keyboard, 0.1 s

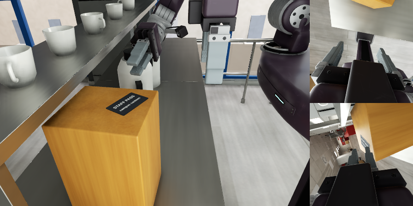R -57 196 508, -35 37 -86, 14 93 34, 22. L 100 153 386, 0 100 0, 12 0 99, 94. Camera 546, -2 52 86, 100 4 0

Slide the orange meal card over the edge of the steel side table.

R> a8 f21 w9 i1 e3 l1
